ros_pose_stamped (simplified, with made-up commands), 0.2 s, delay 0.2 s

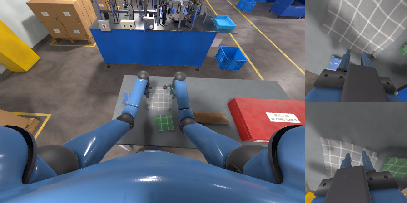R 601 -171 876, 6 3 -100, -94 -34 -6, 35. L 609 50 875, 5 -4 -100, -94 -35 -3, 35. Base. Head 0 58. Camera 99 0 1582, 53 0 -85, 0 -100 0
right_pose: {position: {x: 0.6015, y: -0.1711, z: 0.8763}, orientation: {x: -0.819, y: 0.573, z: -0.015, w: 0.027}}
right_gripper: {position: 0.0352}
left_pose: {position: {x: 0.6088, y: 0.0502, z: 0.8752}, orientation: {x: 0.820, y: -0.572, z: 0.032, w: 0.005}}
left_gripper: {position: 0.0355}
base: {forward: 0.0000, left: 0.0000, turn_left: 0.000}
head: {pan: -0.001, tilt: 1.013}

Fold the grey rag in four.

right_pose: {position: {x: 0.6204, y: -0.1675, z: 0.8592}, orientation: {x: -0.733, y: 0.680, z: -0.005, w: 0.010}}
left_pose: {position: {x: 0.6276, y: 0.0471, z: 0.8577}, orientation: {x: 0.734, y: -0.679, z: 0.011, w: 0.003}}
base: {forward: 0.0001, left: 0.0002, turn_left: 0.000}
